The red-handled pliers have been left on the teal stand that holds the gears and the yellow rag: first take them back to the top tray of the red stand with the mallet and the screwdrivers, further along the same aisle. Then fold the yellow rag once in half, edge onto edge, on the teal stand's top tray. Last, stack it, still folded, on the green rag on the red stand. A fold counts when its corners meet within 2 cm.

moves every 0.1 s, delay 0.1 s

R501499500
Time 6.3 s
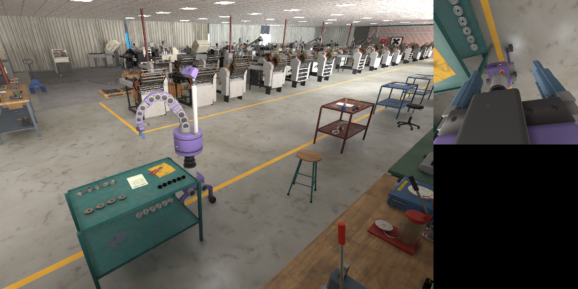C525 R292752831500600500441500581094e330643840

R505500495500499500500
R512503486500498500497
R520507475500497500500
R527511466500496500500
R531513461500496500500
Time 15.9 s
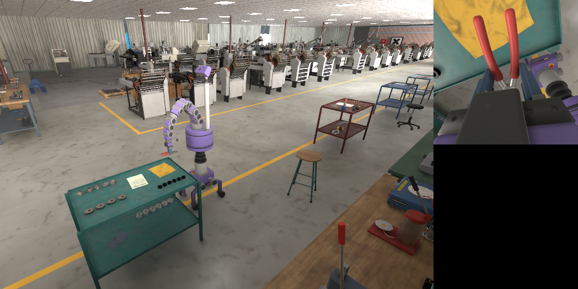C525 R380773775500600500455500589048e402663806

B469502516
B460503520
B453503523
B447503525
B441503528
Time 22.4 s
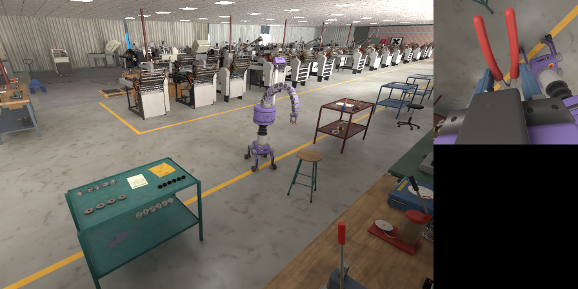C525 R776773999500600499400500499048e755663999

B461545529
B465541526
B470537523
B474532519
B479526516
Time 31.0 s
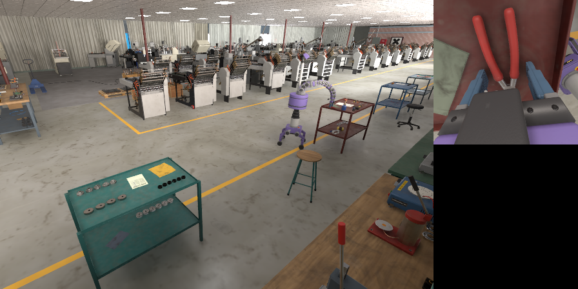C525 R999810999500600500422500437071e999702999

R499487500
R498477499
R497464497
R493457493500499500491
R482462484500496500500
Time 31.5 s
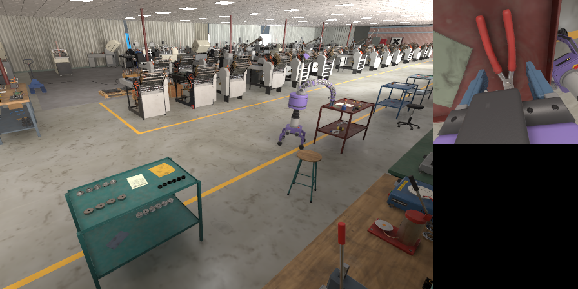C525 R999802999501600500422500437071e999694999

R471471475500492501487
R465478469500490501500
R463481468500490501493
R463482468500490501500
R462482468500490502492
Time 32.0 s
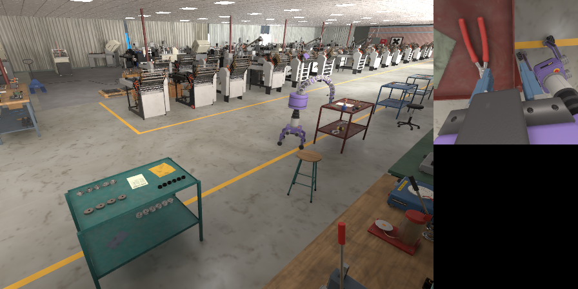C525 R999787999501600500432501427048e999676999

R463482468500490501500
R463482468499490501493
R463482468499490501500
R462482469500490502493
R465484470500490501500
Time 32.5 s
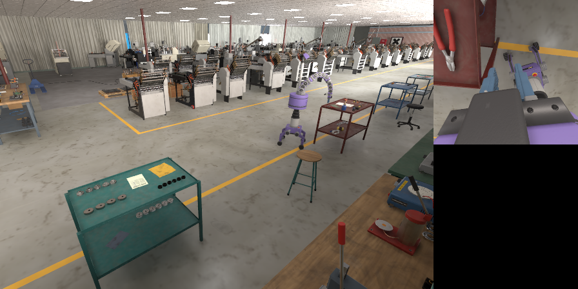C525 R999778999501600500446501416033e995664999

R469485473499491501500
R476488479499494501500
R484492486500496501500
R492496492
R497498497500499500497
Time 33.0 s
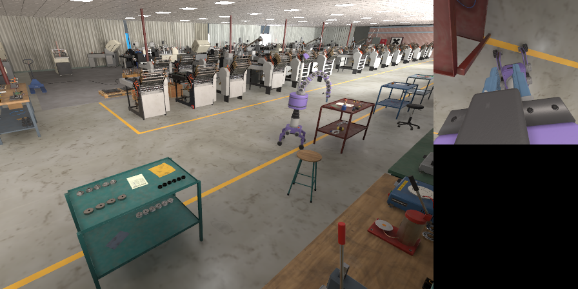C525 R999772999500600500458501409026e985656999

hold
hold
hold
hold
B500497499
B499491496
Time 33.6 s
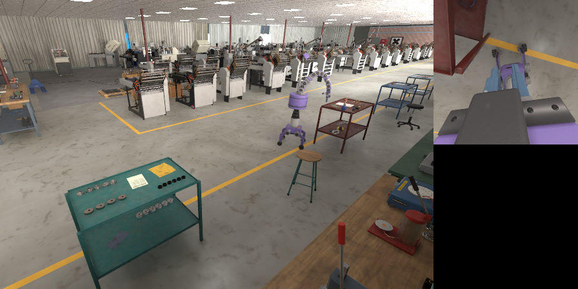C525 R999772999500600500459500409023e985656999

B497482493
B495473489
B493464484
B492456480
B491449478
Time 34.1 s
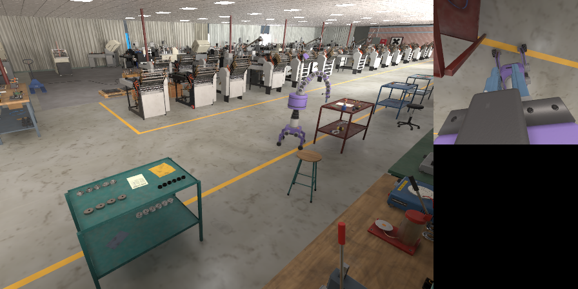C525 R999772999500600500456500410023e976656999

B490444475
B488439473
B487436471
B487433470
B487432469
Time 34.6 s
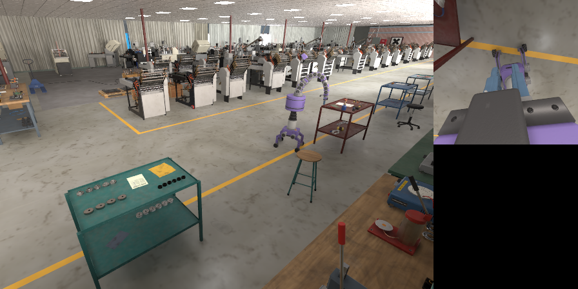C525 R976772999500600500448500415023e953656999

B487431469
B487433470
B487436472
B488440473
B490445475
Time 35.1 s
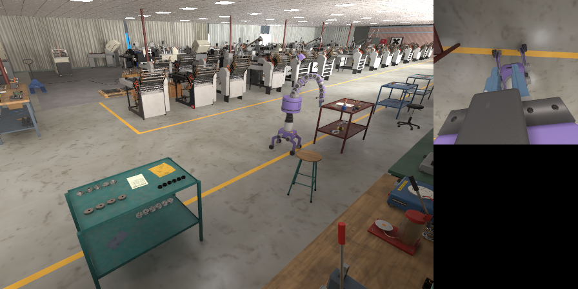C525 R943772999500600501438501421023e921656999

B491451478
B492458482
B494467485
B496476489
B498485493
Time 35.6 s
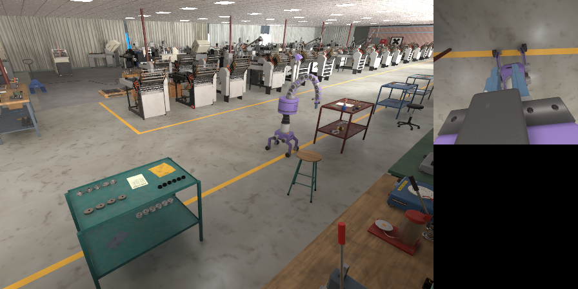C525 R916772999501600501432501426023e898656999

B499493497
B500494497
B502488495
B504477491
B505467487
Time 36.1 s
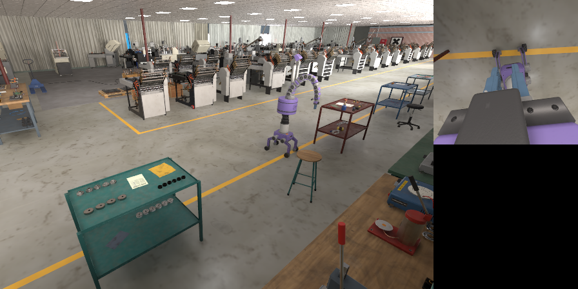C525 R912772999500600500431500427023e893656999

B506459483
B507452479
B508446476
B508441474
B509437472
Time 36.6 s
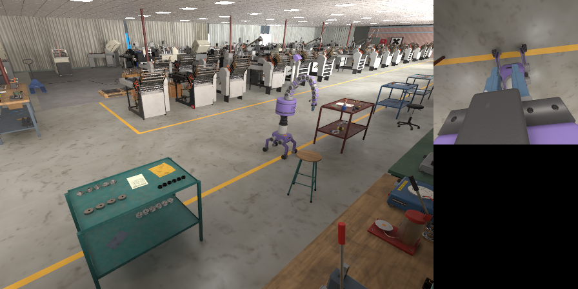C525 R891772999500600500426500432023e872656999

B509434470
B509432470
B509431470
B509431470
B509433470
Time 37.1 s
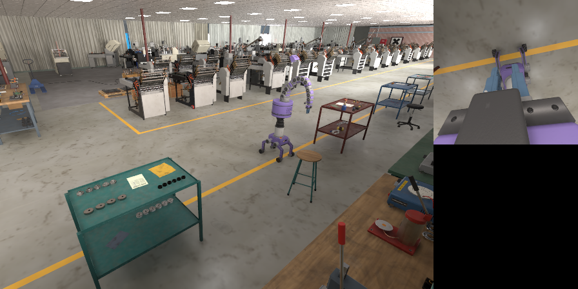C525 R857772999500600500419501441023e841656999

B509437472
B508442475
B507448477
B507454480
B506462483
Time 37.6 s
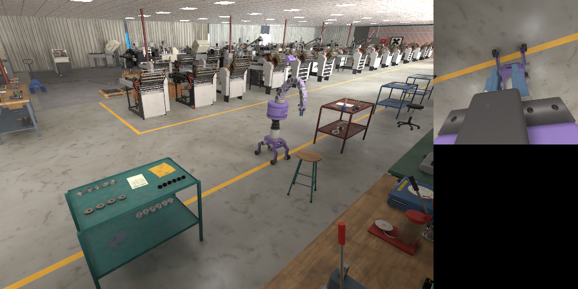C525 R821772999501600500414501449023e809656999

R502499502500500501500 B504471487
R502498503 B503480491
B502489495
B502495498
B504493496
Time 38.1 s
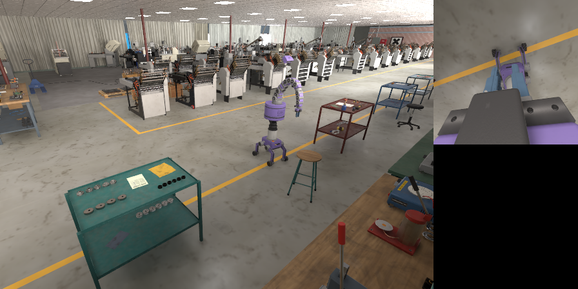C525 R805772999500600501412501453023e796656999

B508485492
B513475488
B517465484
B521458480
B524453477
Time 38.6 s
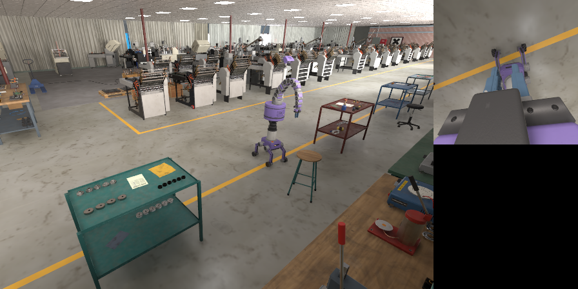C525 R797772999499600500410499456023e785656999

B526449475
B528445472
B530441470
B532439469
B532438469
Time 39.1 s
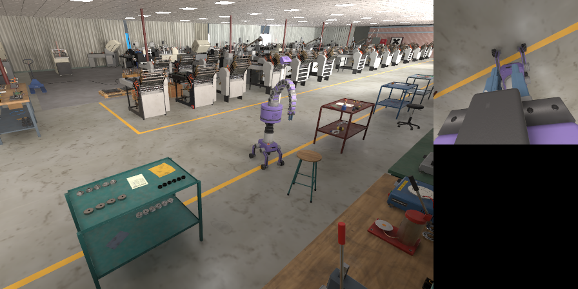C525 R764772999500600501406500465023e756656999

B531438469
B530439470
B529442472
B527447474
B525453476
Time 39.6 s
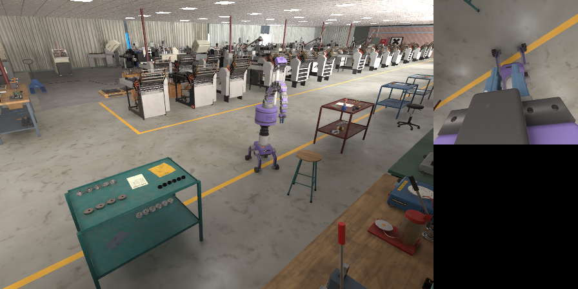C525 R725772996500600501403500476023e720656999

B522459479
B518465482
B514473486
B510481491
B505490495
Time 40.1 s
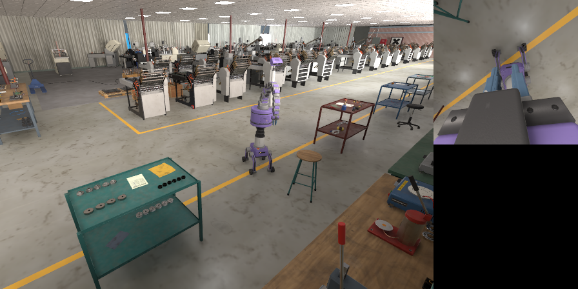C525 R697772979501600501401501483023e696656999

B503496497
B506495497
B512488493
B519481489
B525474485
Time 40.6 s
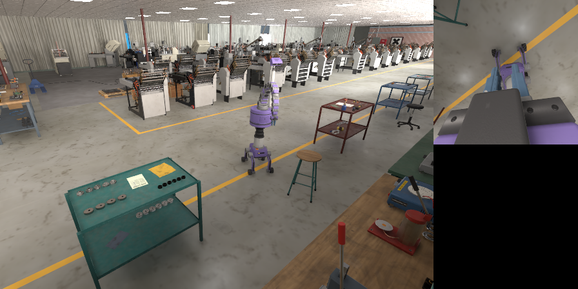C525 R693772974499600500401500485023e690656999

B531468482
B536464479
B541460477
B545457474
B547454472
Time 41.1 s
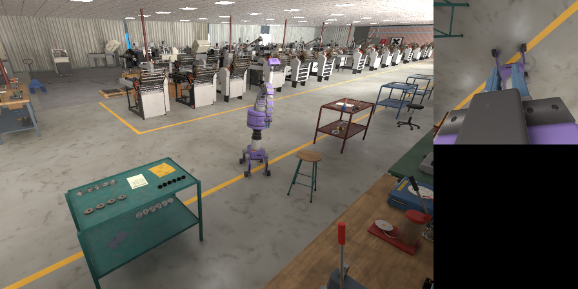C525 R667772953500600500400500492023e666656982

B548452471
B550451471
B550451471
B549451471
B547453472
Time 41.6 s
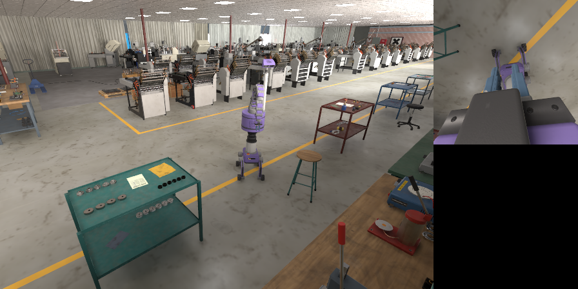C525 R629772925500600501400500503023e632656954

B544455474
B541459476
B537464478
B532469481
B526474484
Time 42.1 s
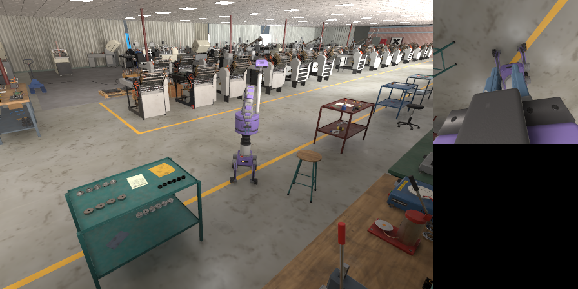C525 R593772905501600501401500512023e599656933

B520480488
B514487492
B507493496
B504497498
B508496496
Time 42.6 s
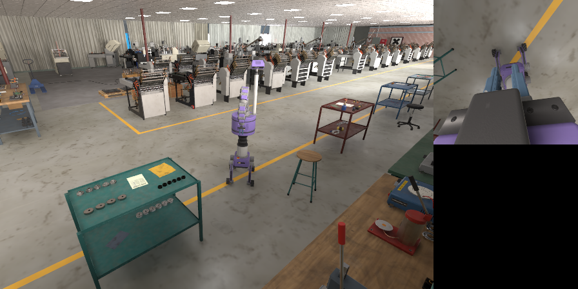C525 R577772897501600501401501516023e585656925

B516493493
B525488489
B533484485
B540480481
B547477478
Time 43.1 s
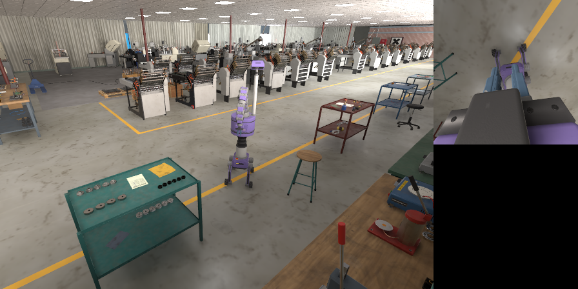C525 R568772889500600500402500519023e575656916

B553475476
B557474474
B560472473
B562470471
B563469471
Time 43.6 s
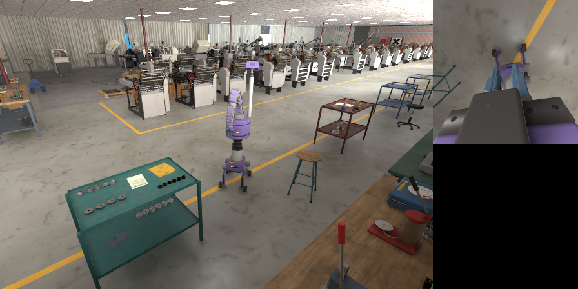C525 R536772867500600500404500528023e546656893

B563469471
B562470471
B560471472
B557473474
B552475476
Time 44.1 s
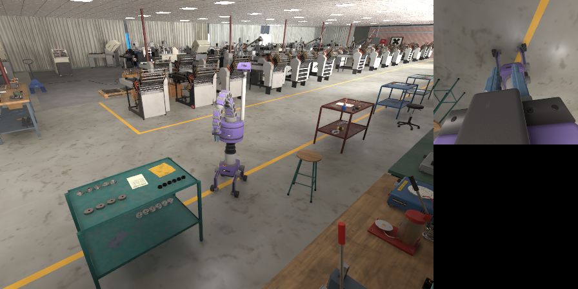C525 R497772844500600500408500539023e511656870

B546478479
B540481482
B533485485
B525489488
B516492492
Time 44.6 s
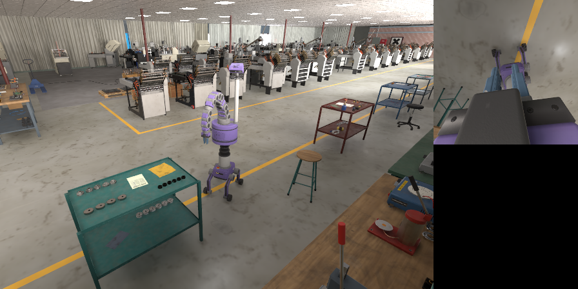C525 R469772831501600500411500545023e484656856

B508496496
B505499498
B509499496
B518498492
B528496488
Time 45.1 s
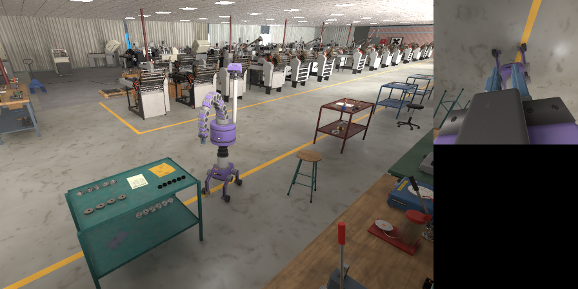C525 R462772828500600500412500547023e478656852

B537495484
B545494480
B552493477
B558493475
B563492473
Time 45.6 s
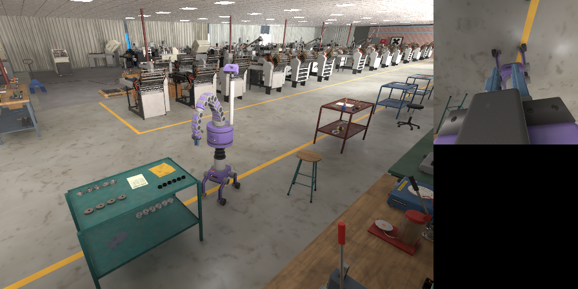C525 R443772815500600500415500553023e459656838

B567491471
B569491470
B570491469
B569490469
B568491470
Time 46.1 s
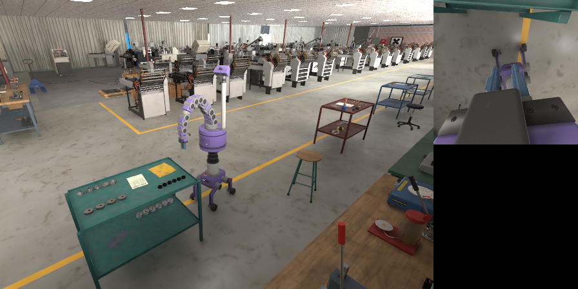C525 R408772796500600500421500562023e427656817

B565491472
B561492473
B556493475
B550494478
B542495482
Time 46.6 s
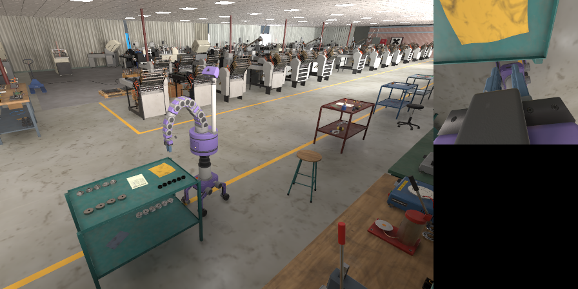C525 R372772781501600500428500570023e394656800

B534496485
B525496489
B516498493
B507499497
hold
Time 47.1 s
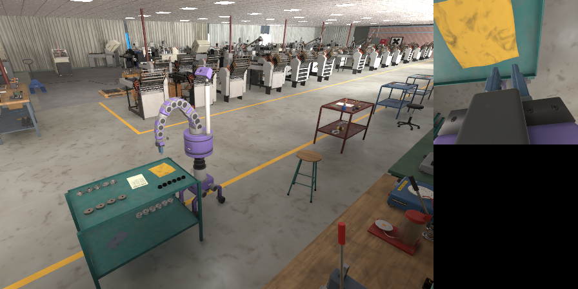C525 R354772776501600500432500573023e377656793

hold
hold
hold
hold
R496510500
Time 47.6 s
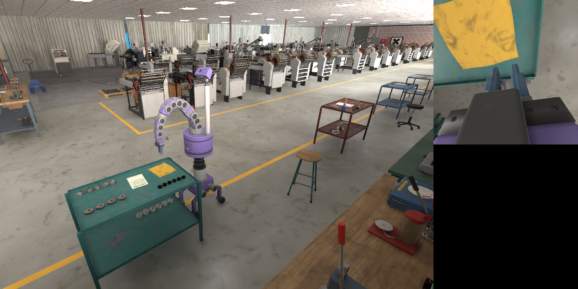C525 R354772775500600500432500573023e377656793

R490522499500499500500
R485535498500498500500
R482542497
R481545497499498501500
R482546498
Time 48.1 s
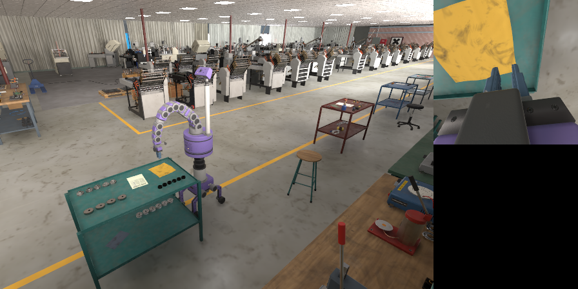C525 R347789774501600501431500572023e369669789

R487542499499498501500
R491535499
R497527501
R500518501
R501509501
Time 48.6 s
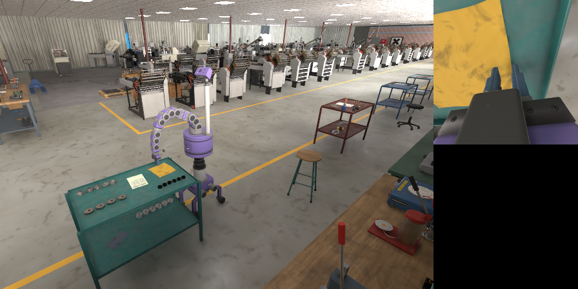C525 R342808773500600500429500570023e360688786

hold
hold
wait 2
R500500501
R500501500
R500502500
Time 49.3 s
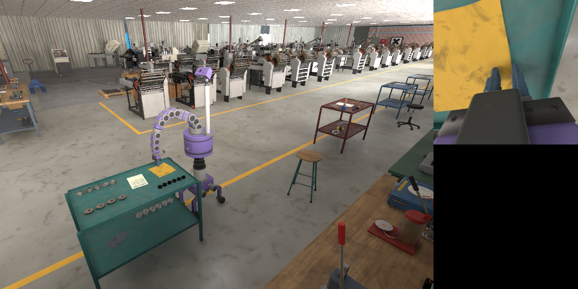C525 R342810773500600500429500570023e359690786

R501501501
R501501501
R500501500500500500490
R501501500500500500490
R501501500500500500490
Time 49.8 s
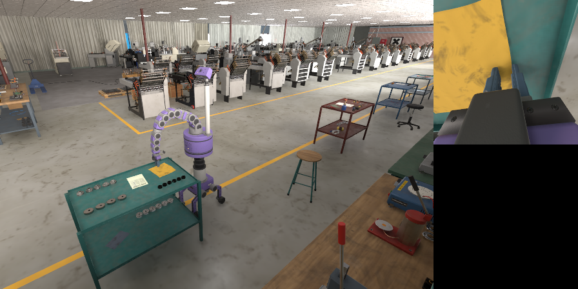C525 R342811773500600500429500570019e359691785

R502501500500500500493
R502501499500500500493
R502501499
R502501499500500500495
hold
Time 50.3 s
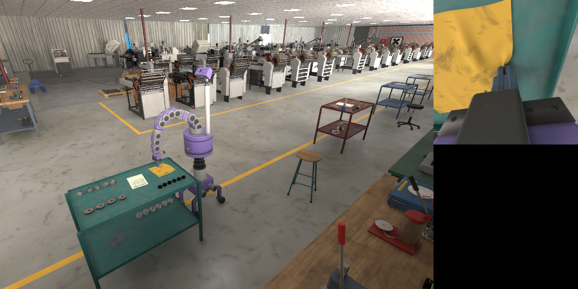C525 R343811772500600500429500570002e360691785

hold
hold
R502491499503500502500
R504482497506500505500
R504483498509500509500
R503490500512500511500
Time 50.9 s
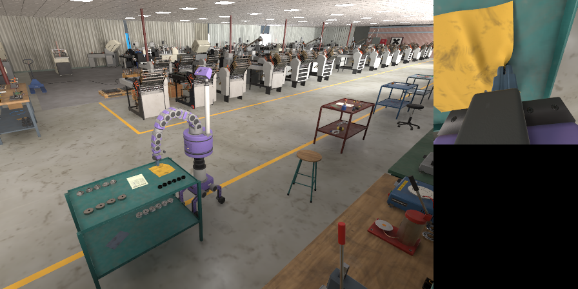C525 R343807771496600504429494570002e365688781

R502493500514500513500
R502494498514500514500e541515476
R502494497514500514500e536517482
R503495498514500514500e531520486
R505496497514500514500e525524488
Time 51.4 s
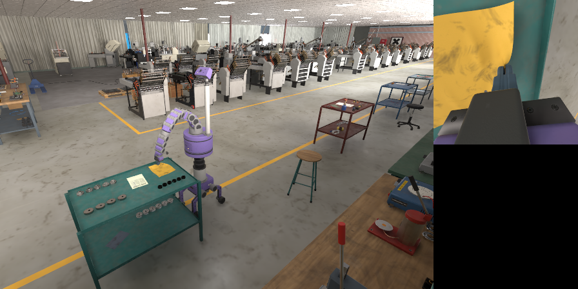C525 R345804770473592527434462565002e386693768

R506497497514500514500e518525486
R505497495514500514500e513525483
R505497495514500514500e509529483
R508498492514499514500
R511498490513499513500
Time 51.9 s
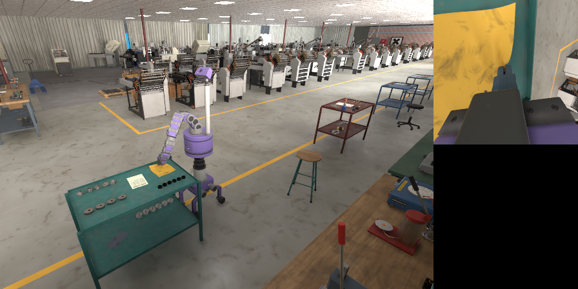C525 R348802767451573549448431551002e397705761

R514499485510499511500
R516500484508500508500
R520500482
R522499479e512512485
R524500478498500498500
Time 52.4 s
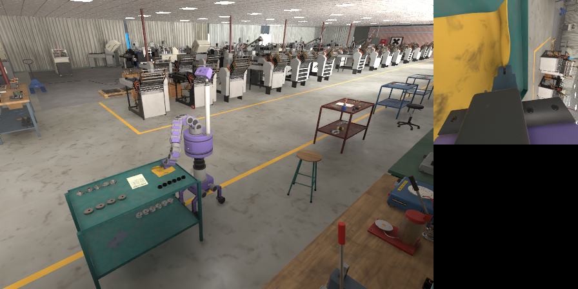C525 R356802758440554559461416538002e403721755

R524501477496500496500e513499487
R523503478493500493500e508494492
R523505478490500490500
R518507483488500488500
R513509489488500488500
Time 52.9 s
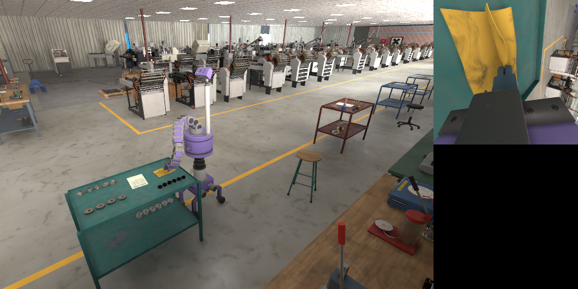C525 R369804745446565553454424546002e409719750

R507508494491501490500
R503505498494501493500
R501502500496500496500
hold
hold
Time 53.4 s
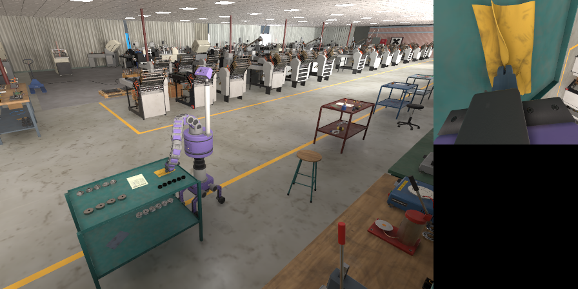C525 R373808741457579544444439556002e406714753

hold
hold
hold
R500498501500500500513
hold
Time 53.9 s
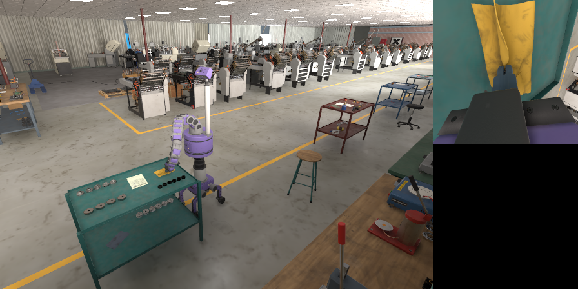C525 R373808741457579543444439556002e406713753

hold
hold
R501498501
R505492497
R509484492
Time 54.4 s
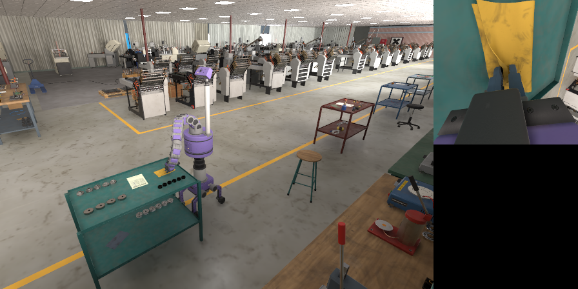C525 R373807741457579543444439556015e406713753

R508479492500496498500e510484497
R505479495500492496503e512477497
R500481500500485493500e511473504
R496482501500478489503e509470511
R492484507500475487500
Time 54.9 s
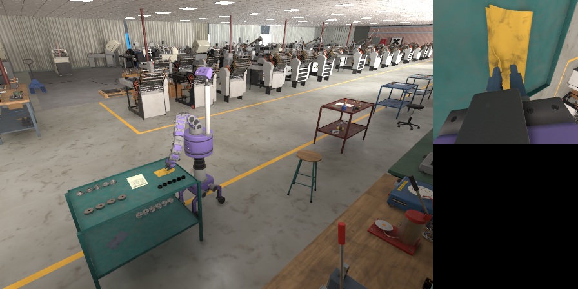C525 R376798738457583536430444545021e412703753

R492484506500474487500
R491483506500474487500
R492482506500473487505
R493482505499473488500
R494482505500473488500
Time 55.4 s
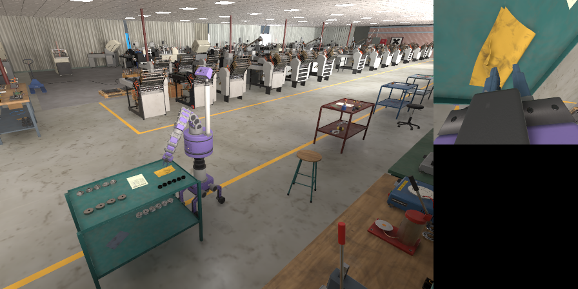C525 R372790740466593515406465503026e416687761

R494482505500473487500
R496484507501472487505
R496484508501472487500
R496483507500473487500
R495483506500475488500
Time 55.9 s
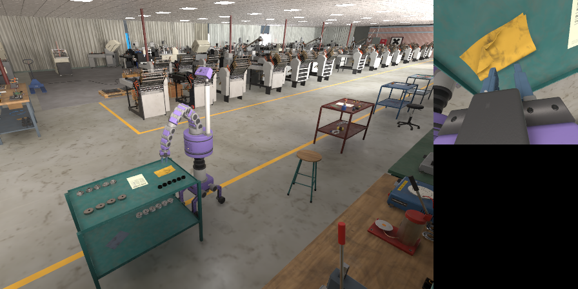C525 R368782743485599503411487456031e404671765

R496485507500477489503
R498489506500482491500
R498492504500488494500
R499495502500494497500
hold
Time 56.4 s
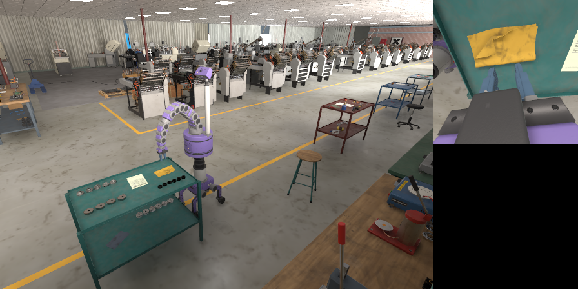C525 R366776745500600500429500429034e388664772

hold
hold
R501505503500506500497
R502512506500513501493
R503519508500520501500
R505523510500525501495
